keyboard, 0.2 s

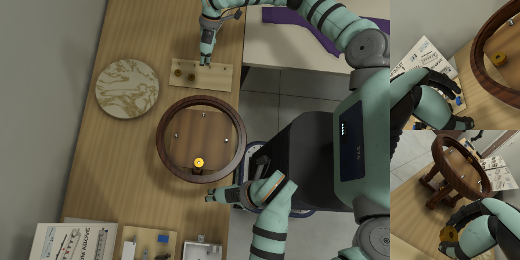R 52 851 469, -1 100 0, -28 0 -96, 22, tips 13 22 104, 21 55 105, 6 56 105. L 89 805 24, 0 100 -1, 99 0 14, 39, tips 12 -14 104, 20 -65 105, 5 -65 105. Base. Camera 1841, 2 97 25, 100 -2 0

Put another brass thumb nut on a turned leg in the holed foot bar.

R> a10 r28 s27 q8 x15
